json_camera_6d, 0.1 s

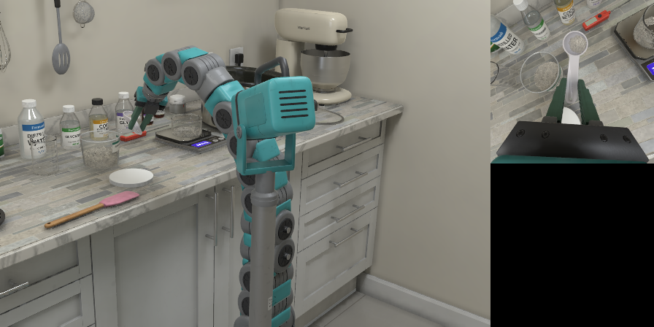R -305 -106 1823, -43 58 69, 89 14 44, 22. Camera 1528, 2 -94 -33
{"arm": {"position": [-0.305, -0.106, 1.823], "rotation": [-0.161, -0.800, 0.579, 0.888, 0.139, 0.439], "gripper": 0.022}}

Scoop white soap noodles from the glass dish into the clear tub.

{"arm": {"position": [-0.331, -0.098, 1.795], "rotation": [-0.216, -0.796, 0.566, 0.852, 0.130, 0.508], "gripper": 0.000}}
